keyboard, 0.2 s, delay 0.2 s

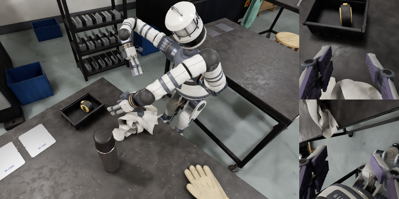R -53 693 847, 32 73 -60, -36 68 63, 67. L -135 678 569, -63 69 35, 49 1 87, 54. Camera 1683, 3 74 68, 100 -4 0

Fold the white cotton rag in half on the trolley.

R> d6 f10 s13 k3 e3 l5 x12 L> d34 f9 s12 e1 x3
